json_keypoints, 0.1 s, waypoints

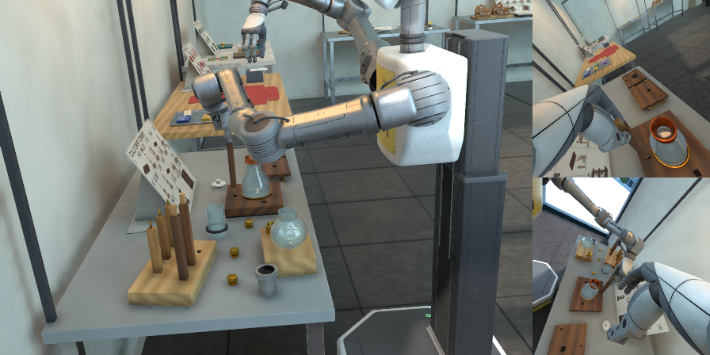R 463 -481 465, 0 0 -100, 45 89 0, 73, tips 11 6 134, 26 95 136, 7 95 136, -11 43 71. L 576 -265 241, -16 -6 -99, -4 100 -5, 5, tips 16 -35 134, 17 -65 135, 7 -49 68, -11 -47 60. Base. Camera 455 1425 727, 1 -94 -35, -100 2 -7
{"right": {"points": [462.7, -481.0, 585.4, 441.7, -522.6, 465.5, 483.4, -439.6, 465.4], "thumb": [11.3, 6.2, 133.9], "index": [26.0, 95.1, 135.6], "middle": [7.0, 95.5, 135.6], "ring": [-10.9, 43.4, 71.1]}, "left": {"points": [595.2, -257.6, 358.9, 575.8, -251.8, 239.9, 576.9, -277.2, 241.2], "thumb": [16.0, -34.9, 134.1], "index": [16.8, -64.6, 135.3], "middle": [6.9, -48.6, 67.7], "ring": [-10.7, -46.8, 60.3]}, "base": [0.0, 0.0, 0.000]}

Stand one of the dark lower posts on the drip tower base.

{"right": {"points": [463.1, -481.0, 585.3, 442.0, -522.9, 465.5, 483.9, -439.6, 465.2], "thumb": [11.2, 5.8, 133.9], "index": [25.9, 95.2, 135.6], "middle": [7.0, 95.6, 135.6], "ring": [-11.0, 43.0, 71.1]}, "left": {"points": [595.6, -256.6, 356.8, 576.5, -253.6, 237.9, 577.3, -273.5, 239.0], "thumb": [18.0, -62.9, 122.1], "index": [22.0, -38.3, 123.7], "middle": [6.8, -48.1, 68.0], "ring": [-10.7, -46.1, 60.7]}, "base": [0.3, 0.1, -0.001]}
